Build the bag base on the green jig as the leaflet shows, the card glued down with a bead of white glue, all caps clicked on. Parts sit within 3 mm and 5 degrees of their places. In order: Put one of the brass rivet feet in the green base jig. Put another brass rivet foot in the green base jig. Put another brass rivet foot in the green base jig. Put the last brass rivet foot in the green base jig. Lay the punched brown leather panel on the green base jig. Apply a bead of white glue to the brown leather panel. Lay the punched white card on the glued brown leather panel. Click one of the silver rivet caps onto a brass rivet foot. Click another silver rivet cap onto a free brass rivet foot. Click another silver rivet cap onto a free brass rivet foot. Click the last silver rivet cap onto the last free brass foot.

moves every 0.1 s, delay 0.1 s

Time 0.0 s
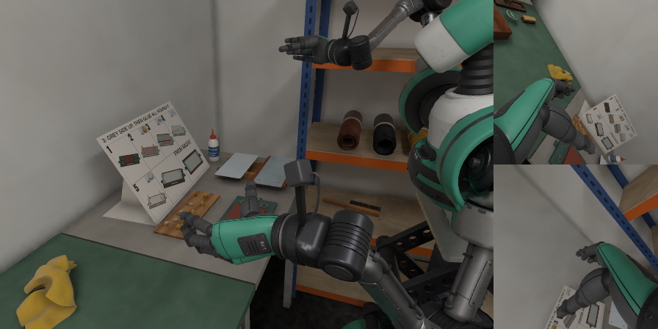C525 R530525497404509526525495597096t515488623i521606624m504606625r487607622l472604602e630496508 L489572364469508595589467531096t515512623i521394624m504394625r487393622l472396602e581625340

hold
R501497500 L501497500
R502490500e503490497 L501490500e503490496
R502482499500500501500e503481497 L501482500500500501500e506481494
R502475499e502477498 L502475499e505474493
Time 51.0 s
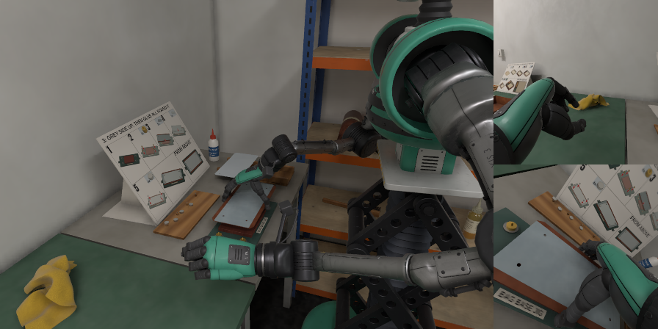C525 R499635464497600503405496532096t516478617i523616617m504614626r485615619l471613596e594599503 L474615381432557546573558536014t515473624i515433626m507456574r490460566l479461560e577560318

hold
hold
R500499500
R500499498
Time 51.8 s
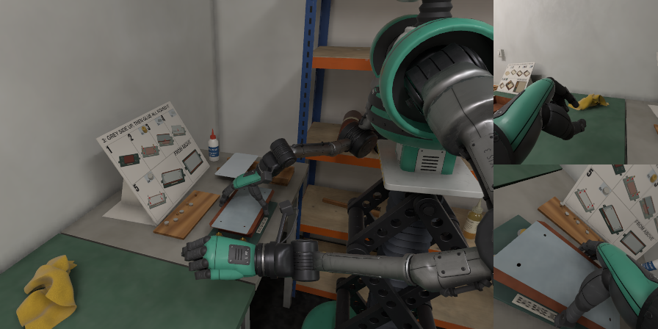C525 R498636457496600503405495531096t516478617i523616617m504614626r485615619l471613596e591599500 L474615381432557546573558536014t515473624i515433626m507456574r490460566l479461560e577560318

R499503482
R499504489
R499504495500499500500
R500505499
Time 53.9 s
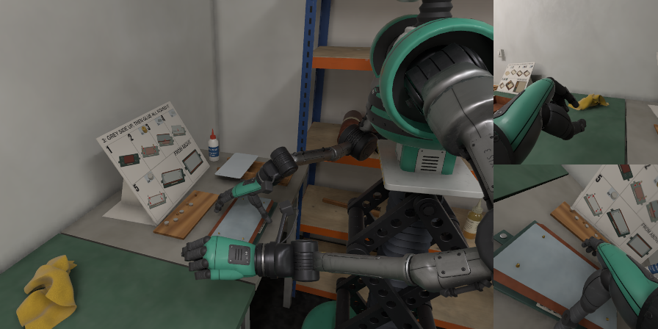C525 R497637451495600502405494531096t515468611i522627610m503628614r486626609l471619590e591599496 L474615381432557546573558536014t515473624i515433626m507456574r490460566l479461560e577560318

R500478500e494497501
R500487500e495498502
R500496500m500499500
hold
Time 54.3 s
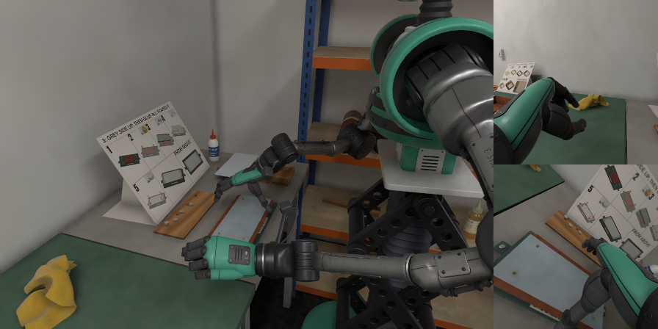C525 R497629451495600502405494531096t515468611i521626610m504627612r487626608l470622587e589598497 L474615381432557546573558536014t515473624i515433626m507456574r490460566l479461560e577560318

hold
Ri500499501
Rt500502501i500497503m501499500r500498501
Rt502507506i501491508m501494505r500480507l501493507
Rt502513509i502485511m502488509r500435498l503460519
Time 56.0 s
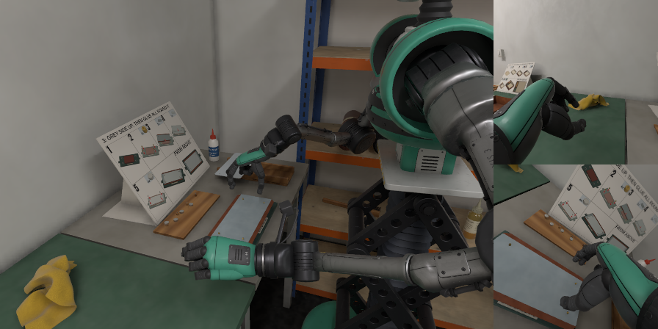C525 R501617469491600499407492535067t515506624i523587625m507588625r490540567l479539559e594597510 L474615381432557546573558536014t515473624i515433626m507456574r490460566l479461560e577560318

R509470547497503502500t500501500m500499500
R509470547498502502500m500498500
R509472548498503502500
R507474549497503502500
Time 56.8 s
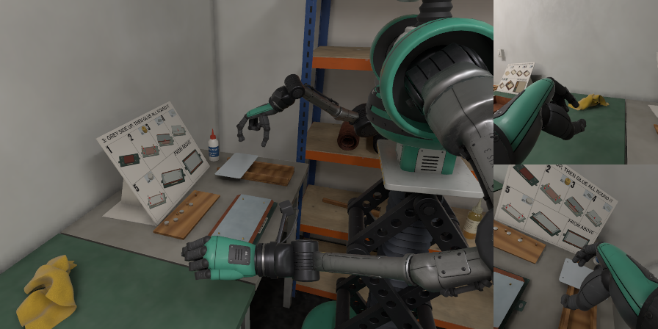C525 R505599511482598489412489546064t515507624i523586625m506586625r490540567l479539559e610590530 L474615381432557546573558536014t515473624i515433626m507456574r490460566l479461560e577560318

R489508544489512509500
R486512544489512510500
R484517544488512510500
R483519543488512510500
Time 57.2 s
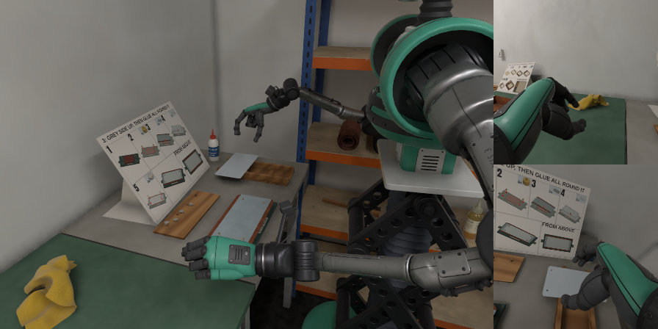C525 R499603529466591477423487562064t515507624i523586625m506586625r490540567l479539559e616591529 L474615381432557546573558536014t515473624i515433626m507456574r490460566l479461560e577560318

R482520543489512510500
R482521543489512510500
R482521542488512510500
R482521542488512510500
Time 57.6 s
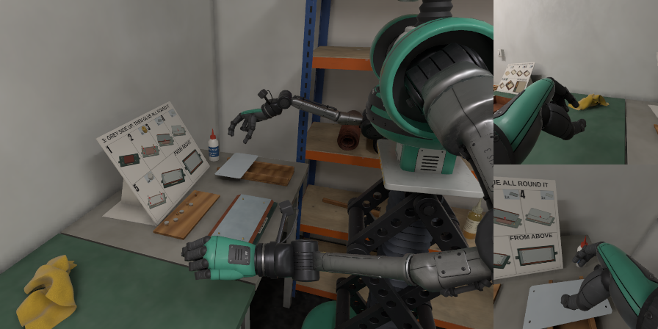C525 R492610545451582470435488575064t515507624i523586625m506586625r490540567l479539559e615592527 L474615381432557546573558536014t515473624i515433626m507456574r490460566l479461560e577560318

R481520542489512509500
R481520542489512509500
R481520540489512510500
R483520537489512509500
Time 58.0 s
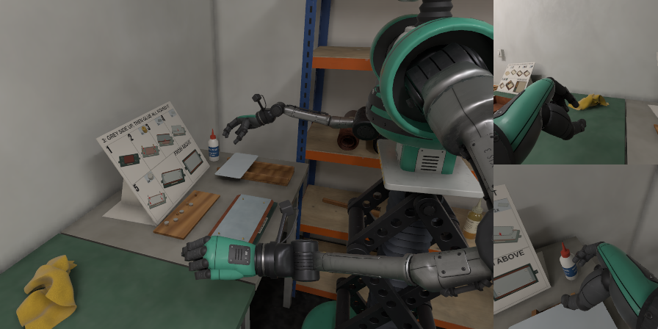C525 R484618564435568466450494586064t515507624i523586625m506586625r490540567l479539559e608593526 L474615381432557546573558536014t515473624i515433626m507456574r490460566l479461560e577560318

R487515529492509507500
R490510519495506505500
R494505509497504502500
R498502502
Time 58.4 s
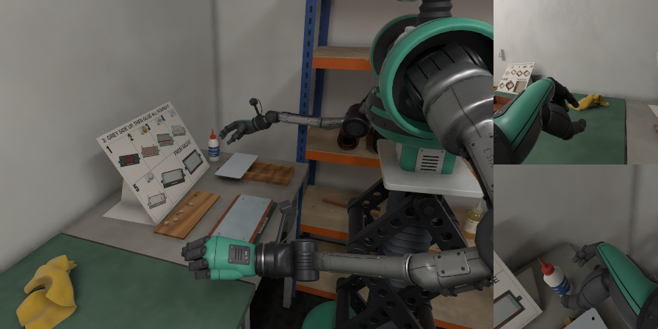C525 R479624576425557467461500592064t515507624i523586625m506586625r490540567l479539559e599591527 L474615381432557546573558536014t515473624i515433626m507456574r490460566l479461560e577560318

R500500500
hold
R498500499
R492503496
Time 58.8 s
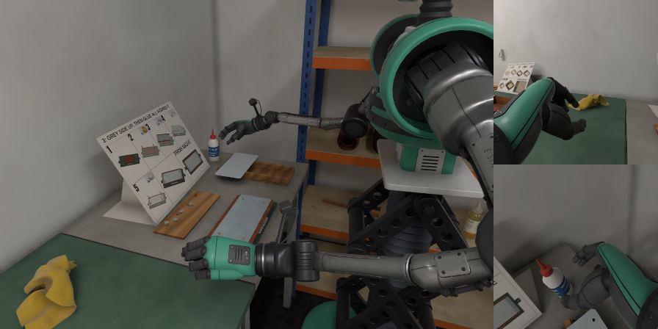C525 R479624576425557468461500592064t515507624i523586625m506586625r490540567l479539559e598591527 L474615381432557546573558536014t515473624i515433626m507456574r490460566l479461560e577560318

R485506492
R480507489
R478506488
R480504490
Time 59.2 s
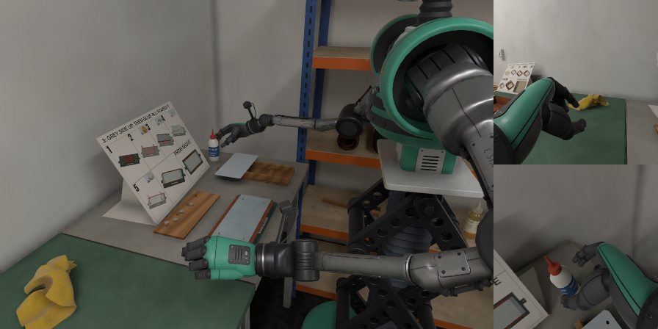C525 R471627572425557468461500592064t515507624i523586625m506586625r490540567l479539559e591590524 L474615381432557546573558536014t515473624i515433626m507456574r490460566l479461560e577560318

R485502493
R492501496
hold
hold
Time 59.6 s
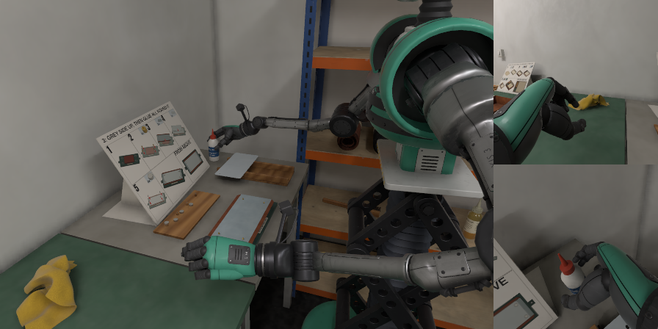C525 R466627570425557468461500592064t515507624i523586625m506586625r490540567l479539559e587589523 L474615381432557546573558536014t515473624i515433626m507456574r490460566l479461560e577560318

hold
Rt500506500i500495500m500495500
hold
Ri500495500m500495500
Rt500505500i500495500m500495500
Rt500504500i500495500m500495500
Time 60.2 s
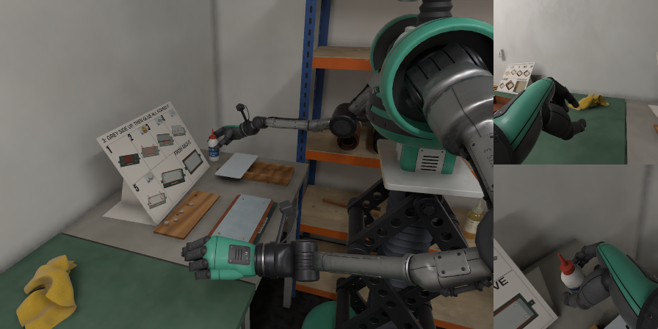C525 R466627570425557468461500592054t515512624i523581625m506581625r490540567l479539559e587589523 L474615381432557546573558536014t515473624i515433626m507456574r490460566l479461560e577560318

Rt500504500i500495500m500495500
Rt500504500i500495500m500495500
Rt500504500i500495500m500495500
Rt500504500i500495500m500495500
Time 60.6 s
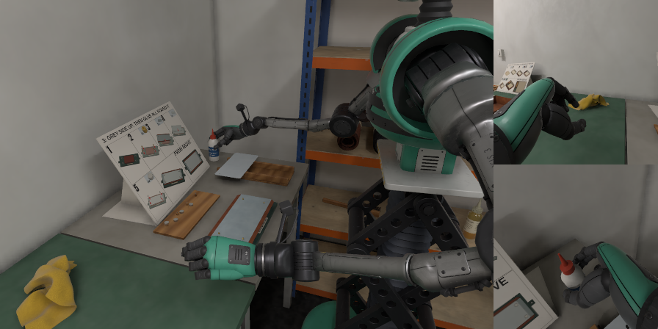C525 R466627570425557468461500592042t515517624i523574625m506575625r490540567l479539559e587589523 L474615381432557546573558536014t515473624i515433626m507456574r490460566l479461560e577560318

Rt500504500i500496500m500501500
Rt500499500i500495500
Rt500502500i500499500m500498500r500500499
Rt500507499i500497499m500495499r500501498l500501499
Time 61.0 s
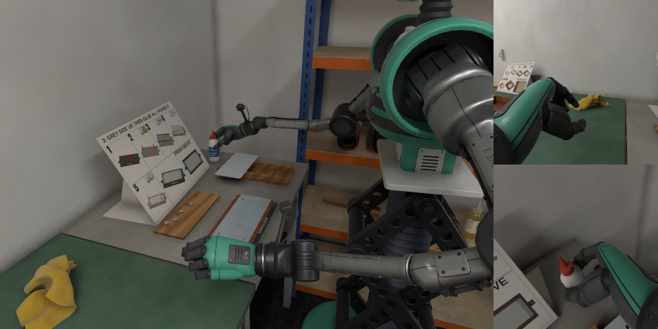C525 R466627570425557468461500592040t515518624i523571626m506574625r490540566l479539559e587589523 L474615381432557546573558536014t515473624i515433626m507456574r490460566l479461560e577560318

Rt501513498i500496499m500493499r500500497l501500497
R500494500r500500497l501500497
R502482501t501512498i499494499m500494499r500500497l501500497
R504471498503499500500m499493498r500500497l501500497
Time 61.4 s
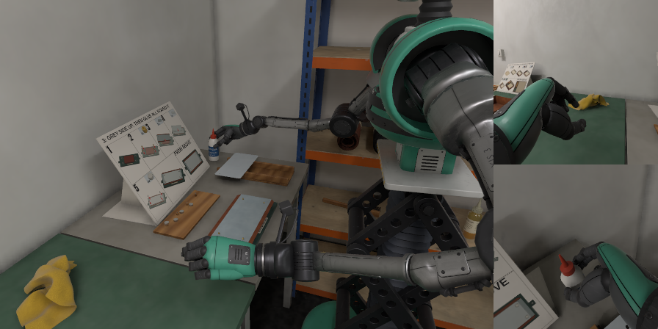C525 R467626570425557468461500592037t515520624i524571625m507572625r490540563l479539557e587589523 L474615381432557546573558536014t515473624i515433626m507456574r490460566l479461560e577560318

R507466491506497499500r500500497
R509472483512494499500r500500497l500500498
R509483478520491498500
R508493474524490497500r500501497l500501498
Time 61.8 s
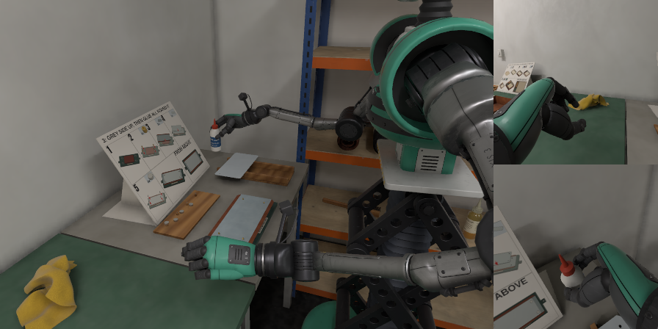C525 R470613564428565474454485587036t515520624i523571625m506572625r490540560l479539553e594592521 L474615381432557546573558536014t515473624i515433626m507456574r490460566l479461560e577560318

R507498470525489497500e520507498
R508500467525489498500e520506497
R509501467526489498500e519506495
R509501467526489497500r500501499l500501499e517505494
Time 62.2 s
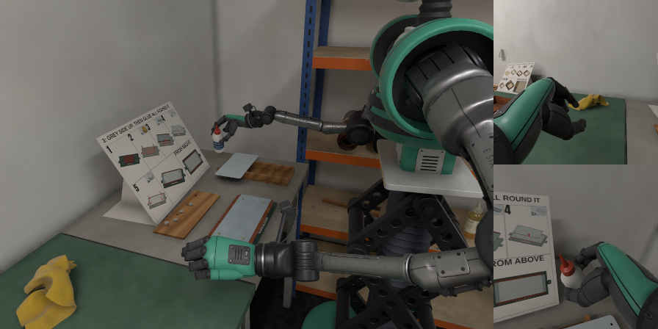C525 R474613551435575490441457568036t515520624i523571625m506572625r490541558l479540552e602595519 L474615381432557546573558536014t515473624i515433626m507456574r490460566l479461560e577560318

R509503467525488497500e516505494
R509502467525488497500e515505494
R509503467525489497500t500512498r499501499l500501500e515504494
R509503467525489497500e514503495
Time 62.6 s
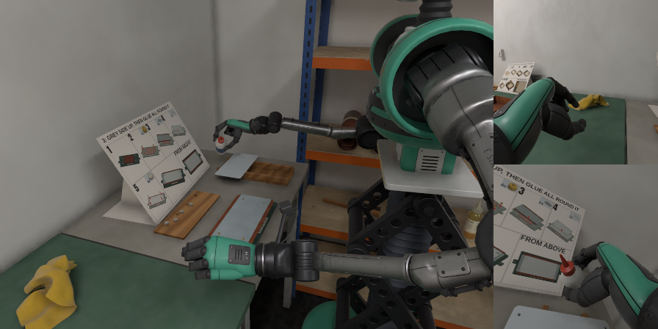C525 R477615539439579507430442542036t516520624i523571625m506572625r490541557l479541551e607597517 L474615381432557546573558536014t515473624i515433626m507456574r490460566l479461560e577560318

R509503467526489497500e513502495
R509503467526489497500e512502496
R510503467525489497500e512501497
R510503468525489497500e511501498
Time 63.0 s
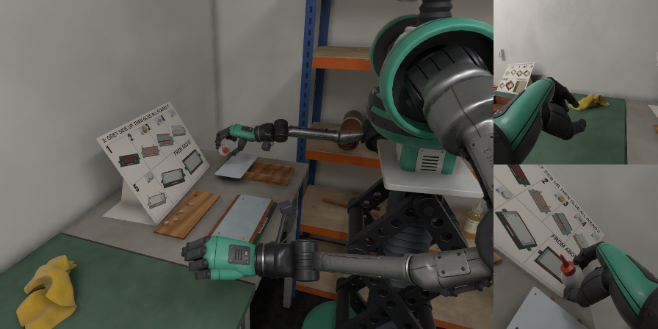C525 R481616524440574530422437502036t515520624i523570625m506572625r490542556l478542551e614599514 L474615381432557546573558536014t515473624i515433626m507456574r490460566l479461560e577560318

R510504468525489497500e509500499
R510504468525489497500e508499501
R509503468526489497500e507499502
R510504468526489497500e505499503
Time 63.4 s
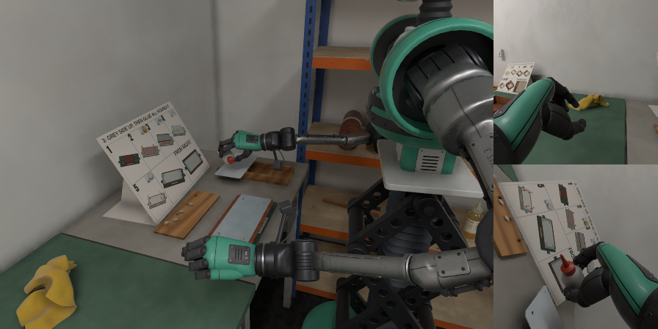C525 R485617513438565545422445471036t515520624i523570625m506572625r490542556l478542551e617599513 L474615381432557546573558536014t515473624i515433626m507456574r490460566l479461560e577560318

R510505468525489497500e504498505
R510505469525489497500
R510504469525489497500
R510504469525489497500
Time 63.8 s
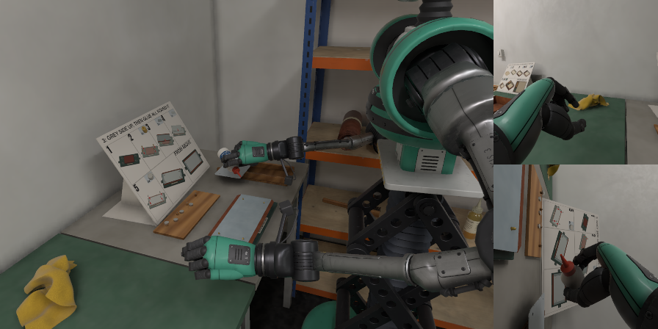C525 R489619498432546557427469438036t515520624i523570625m506572625r490542556l478542551e619598515 L474615381432557546573558536014t515473624i515433626m507456574r490460566l479461560e577560318

R510504469525489497500
R510504470525489497500
R510504471524489497500
R508504476521491498500
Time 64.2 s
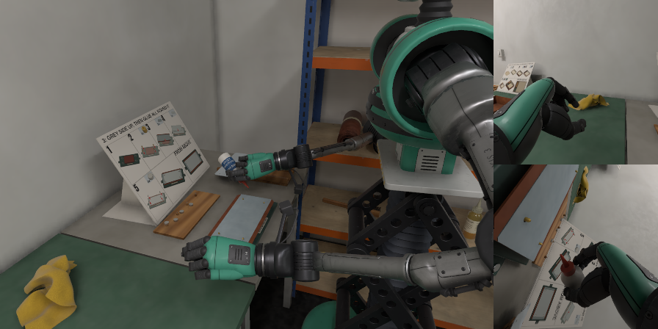C525 R493620485425527560438499422036t515520624i523570625m506572625r490542556l478542551e617597518 L474615381432557546573558536014t515473624i515433626m507456574r490460566l479461560e577560318

R506503483515494498500t499512498m501494499r500501499
R504501489509496498500
hold
R500500499
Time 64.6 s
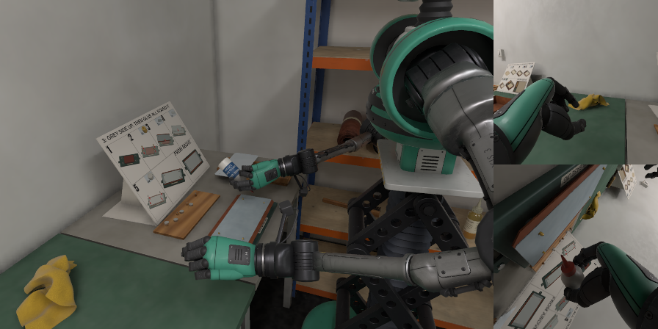C525 R494620479421520558443513419036t515520624i523570625m507572626r490543556l478542551e615597518 L474615381432557546573558536014t515473624i515433626m507456574r490460566l479461560e577560318

hold
hold
R498511500
R497522500
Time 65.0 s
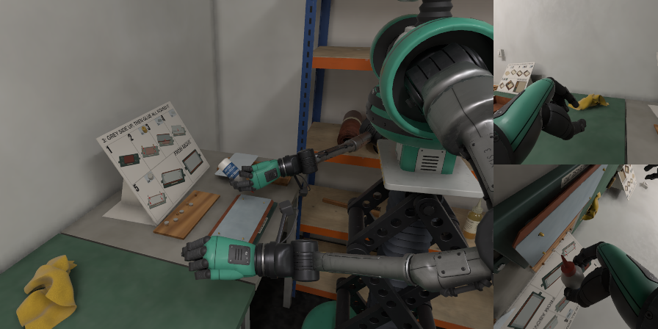C525 R494622479421520558443513419036t515520624i523570625m507572626r490543556l478542551e615597518 L474615381432557546573558536014t515473624i515433626m507456574r490460566l479461560e577560318

R497521500
R496513500
R488506501
R479501501
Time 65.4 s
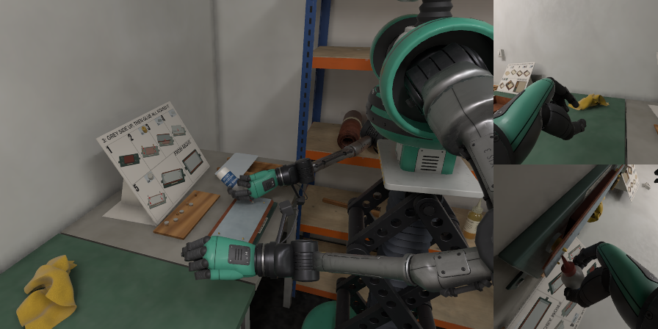C525 R491629480421520558443513419036t515520624i523570625m507572626r490543556l478542551e613598514 L474615381432557546573558536014t515473624i515433626m507456574r490460566l479461560e577560318

R475499498
R476500494
R481500485
R488499478
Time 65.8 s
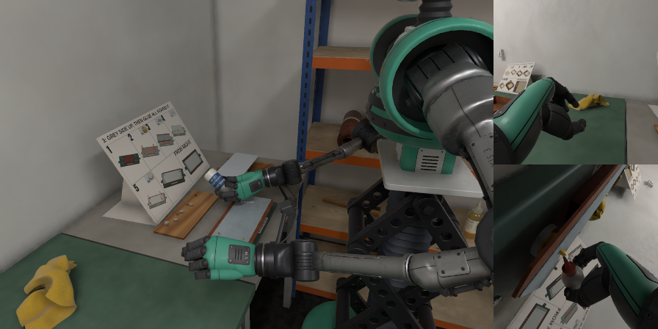C525 R481629477421520559443513419036t514520624i523570625m507572626r490543556l478542551e604599510 L474615381432557546573558536014t515473624i515433626m507456574r490460566l479461560e577560318

R492499474
R492499474t501512498m499493497e487502483
R492500475e486501483
R492500475
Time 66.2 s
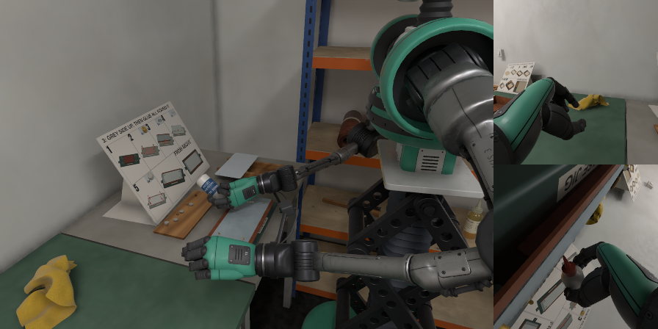C525 R477629466421520558443513419036t515520624i523570625m507572625r490543556l478542551e599600502 L474615381432557546573558536014t515473624i515433626m507456574r490460566l479461560e577560318

R492499475
R492500474
R492500473
R492500474
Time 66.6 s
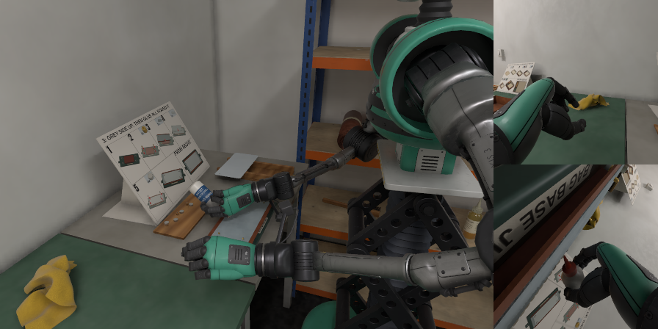C525 R473629455421520559443513419036t515520624i523570625m506572625r490543556l478542551e593600494 L474615381432557546573558536014t515473624i515433626m507456574r490460566l479461560e577560318

R492500474
R492499475e484494485
R498499476e484494493
R506499478e489496497
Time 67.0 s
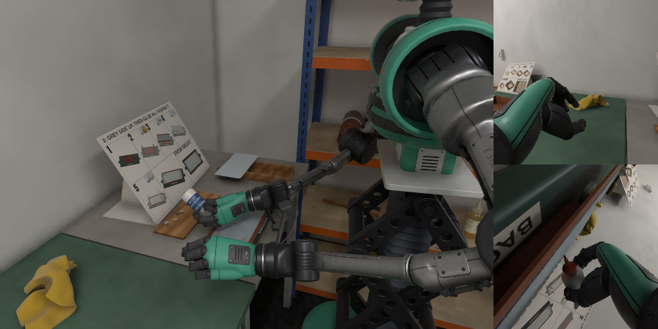C525 R470629444421520559443513419036t515520624i523570625m506572625r490543556l478542551e587597487 L474615381432557546573558536014t515473624i515433626m507456574r490460566l479461560e577560318

R514500480e495498500
R518499482e499500502
R522499487e503502506
R525499493e509504508
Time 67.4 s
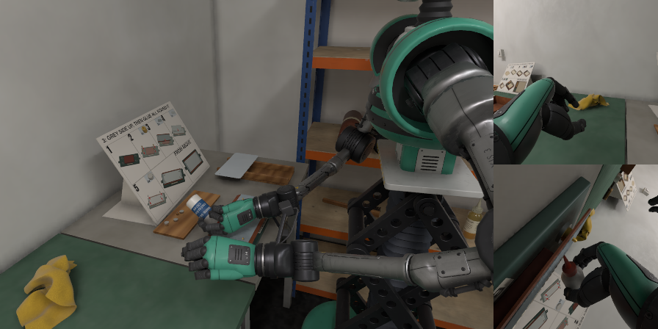C525 R477629437421520558443513419036t515520624i523570625m506572625r490543556l478542551e586597488 L474615381432557546573558536014t515473624i515433626m507456574r490460566l479461560e577560318

R526500499e514505510
R525500504
R521499511
R516499518
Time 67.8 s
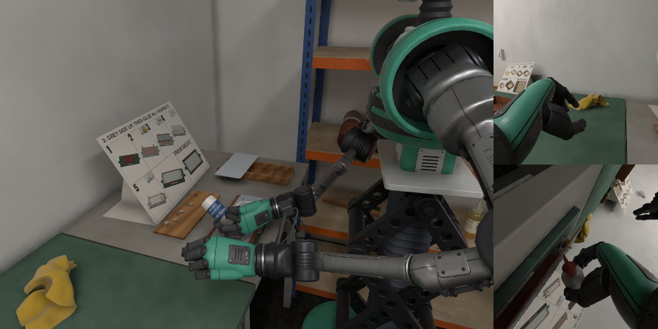C525 R488629438421520558443513419036t515520624i523570625m506572625r490543556l478542551e593599493 L474615381432557546573558536014t515473624i515433626m507456574r490460566l479461560e577560318

R511500524
R509500526
R509499526
R509499525e515500519
